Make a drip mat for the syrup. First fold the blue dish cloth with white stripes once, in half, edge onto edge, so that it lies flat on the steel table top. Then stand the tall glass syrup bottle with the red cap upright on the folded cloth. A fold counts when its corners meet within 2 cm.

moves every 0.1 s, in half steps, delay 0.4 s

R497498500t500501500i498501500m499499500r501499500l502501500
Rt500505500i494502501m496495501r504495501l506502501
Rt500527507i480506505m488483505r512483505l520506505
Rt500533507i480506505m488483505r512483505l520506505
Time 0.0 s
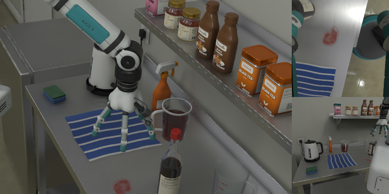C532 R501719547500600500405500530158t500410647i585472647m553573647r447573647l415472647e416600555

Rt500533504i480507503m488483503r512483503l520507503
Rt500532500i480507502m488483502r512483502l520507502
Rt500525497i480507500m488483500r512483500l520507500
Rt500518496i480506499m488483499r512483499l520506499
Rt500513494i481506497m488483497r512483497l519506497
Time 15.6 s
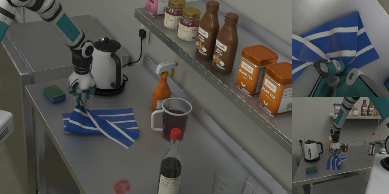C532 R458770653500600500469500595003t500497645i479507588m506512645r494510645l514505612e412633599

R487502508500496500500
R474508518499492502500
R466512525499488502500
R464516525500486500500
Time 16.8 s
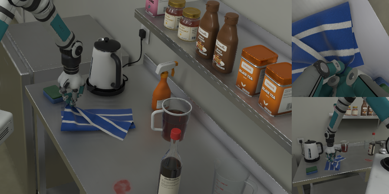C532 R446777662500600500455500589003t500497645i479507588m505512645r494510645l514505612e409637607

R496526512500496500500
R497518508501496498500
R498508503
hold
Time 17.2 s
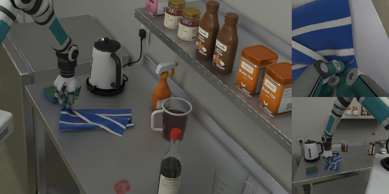C532 R441785668499600500448500586003t500497645i479507588m505512645r493510645l514505612e409643614

hold
hold
hold
hold
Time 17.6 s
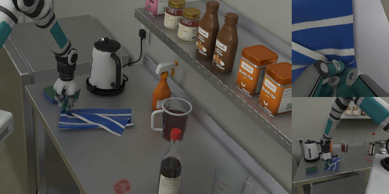C532 R441789670500600500446500584003t500497645i479507588m505512645r493510645l514505612e410645616

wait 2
Rt500495500m508506501r494507500
Rt500484503
Rm508507502r493508501
Rt500484503m505505502r495506502
Rt500490500
Rt500495499
Rt500501497
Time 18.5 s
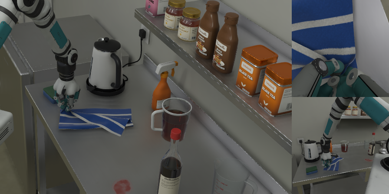C532 R441789670500600500447500584012t500492646i479507588m510514645r491514645l514505612e410645616

Rt500503497m500501500
Rt500502498
Rt500499500
Rt500498501
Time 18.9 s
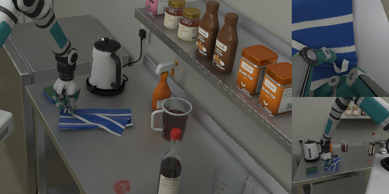C532 R441789670500600500446500584032t500476648i479507588m514519647r486519646l514505612e410645616

Rt500498502
R501496498
R500480497
R502458497
R512438491500502500500
R526430485
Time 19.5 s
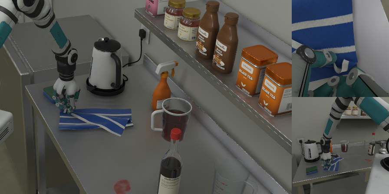C532 R441789670500600500446500584032t500476646i479507588m514520647r486519647l514505612e410645616

R557446470500506500500
R587470458499508502500
R600484450499510502500
R601490448500510500500
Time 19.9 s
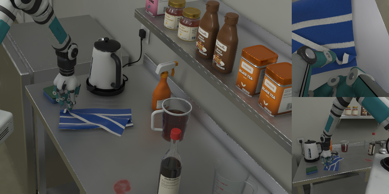C532 R442779669500600500447500585032t500476647i479507588m514520647r486519647l514505612e408638610

R601498448498508499500
R600510447498508499500
R598520449501510498500
R594524451501510498500
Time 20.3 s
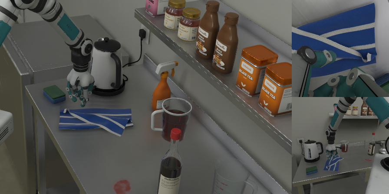C532 R458773661499600500452500588032t500476647i479507588m514520647r486519647l514505612e413638605

R582522457498508499500
R569520464498506499500
R546514475
R524506485501502498500
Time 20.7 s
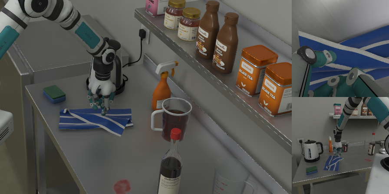C532 R480775650499600500458500591032t500476647i479507588m514520647r486519647l514505612e425642601

R508500493
hold
hold
hold
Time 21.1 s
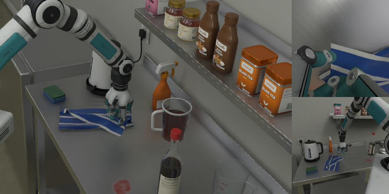C532 R495780643499600500462500592032t500476647i479507588m514520647r486519647l514505612e433649599

hold
hold
R497496500
hold
hold
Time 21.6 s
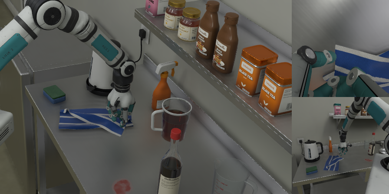C532 R496780642500600500462500593032t500476647i479507588m514520647r486519647l514505612e434649598

hold
R497516498
R496536499
R497548500
R499546502
R497538500
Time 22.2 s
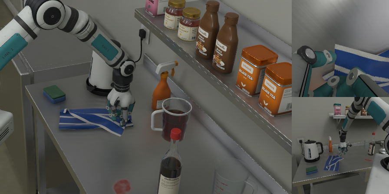C532 R496780642500600500462500593032t500476647i479507588m514520647r486519647l514505612e434649599

R496526499500502497500
R497516498
R497512498500500500500
R500508497
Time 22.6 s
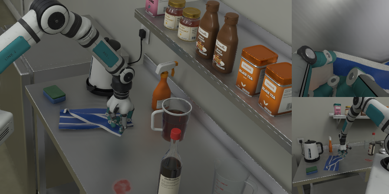C532 R496789642499600500462500593032t500476647i479507588m514520647r486519647l514505612e437654601

hold
Rt500500499
Rt500500498
Rt500502499m495493500r505493500
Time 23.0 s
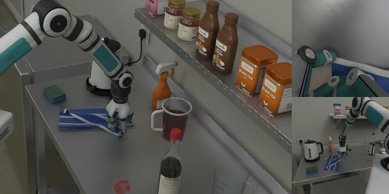C532 R496793643500600500463500593032t500476647i479507588m514519646r486519646l514505612e438657602

Rt500512501m493491497r507491497
Rt500515498m493490496r507490496
Rt500517496m492489494r508489494
Rt500519492m492490495r507490495
Rt500519490m492491494r508490494
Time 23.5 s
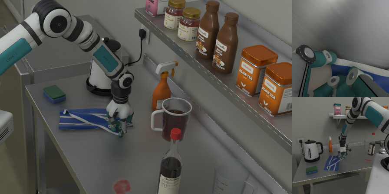C532 R496793643500600500463500593024t500478646i479507588m511515646r489515646l514505612e438657602

Rm491490493r509490493
Rm491489492r509489492
hold
Rm491488491r509488491
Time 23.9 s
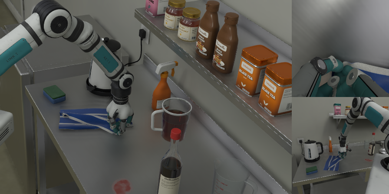C532 R496794642500600499463501593002t500494644i479507588m507508644r493508644l514505612e438657602

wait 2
R499486502
R499468504
R503450510500504500500t500516489
R503442512500508500500
R507438518501516498500
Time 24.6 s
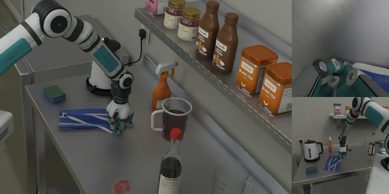C532 R496794642500600499463501593001t500496645i479507588m506508644r494509644l514505612e438657602

R509438522500524500500
R509446532500530500500
R507460540502532501500
R503486550502530501500
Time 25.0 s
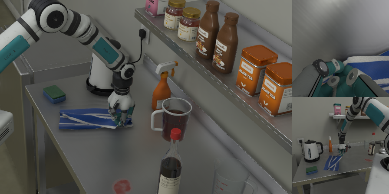C532 R497783645500600500467500594001t500496645i479507588m506509645r494509645l514505612e436653601

R499510554500526500500
R496524555500522500500
R497528550500518500500
R499530544501518498500
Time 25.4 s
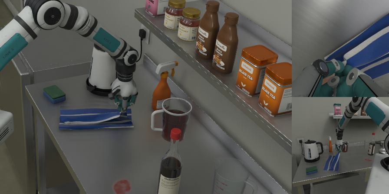C532 R499773653500600500489500599001t500496645i479507588m506509645r494509645l514505612e433651602

R499528542501516498500
R498520529501512498500
R498514519502508501500
R500506507502504501500
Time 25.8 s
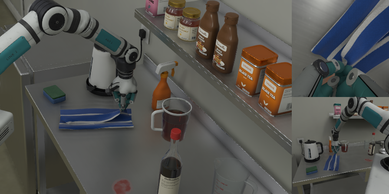C532 R499779665500600499505501600001t500496645i479507588m507508645r494509645l514505612e434659608

hold
hold
hold
hold
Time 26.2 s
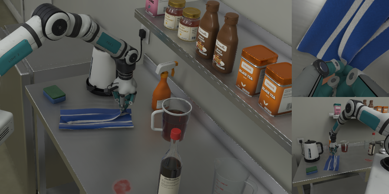C532 R499784671500600500513500599001t500496645i479507588m507508645r494509645l514505612e436665613

R504492511501506498500
R509486524501512498500
R512488534500518500500
R516496539500520500500
R513506540500520500500
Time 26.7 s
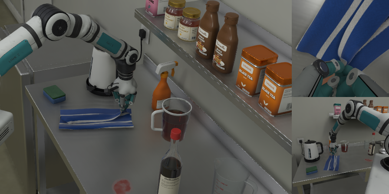C532 R500783672500600500515500599001t500496645i479507588m507508645r494509645l514505612e436666613

R508514533500516500500
R502514521501510498500
R500506510501506498500
R499500504
